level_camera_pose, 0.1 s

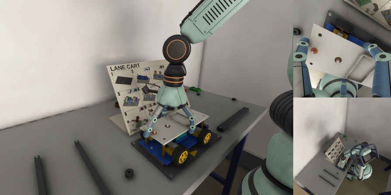R 73 271 425, -4 100 2, 81 2 59, 139, tips 0 -92 142, 57 34 148, -62 43 143. Base. Camera 360, 0 37 93, 100 0 0
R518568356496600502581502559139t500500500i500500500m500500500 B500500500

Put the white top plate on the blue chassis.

R518569356496600502581502559125t500503502i483497501m519494503
